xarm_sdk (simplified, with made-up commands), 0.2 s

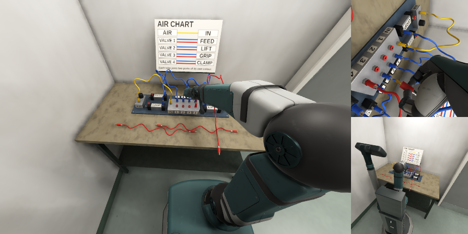R 581 51 1033, 63 -48 -60, 51 85 -14, 0, tips 19 36 106, 19 57 107, 6 45 62. Base. Head 0 49. Camera 18 172 1473, 66 0 -75, -1 -100 0
arm.set_servo_cartesian([580.6, 51.1, 1032.5, -166.8, 51.7, 159.3])
arm.set_gripper_position(1)
arm.move_thumb(18.5, 35.8, 105.5)
arm.move_index(18.6, 56.9, 107.4)
arm.move_middle(6.2, 44.9, 62.2)
base.move(0.0, 0.0, 0.0)
head.move(-0.4, 48.6)

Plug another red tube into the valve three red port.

arm.set_servo_cartesian([611.4, 65.4, 993.1, -174.6, 59.6, 154.3])
arm.set_gripper_position(0)
arm.move_thumb(21.6, 56.0, 93.5)
arm.move_index(23.5, 36.1, 91.4)
arm.move_middle(6.2, 45.0, 62.2)
head.move(-0.5, 48.6)
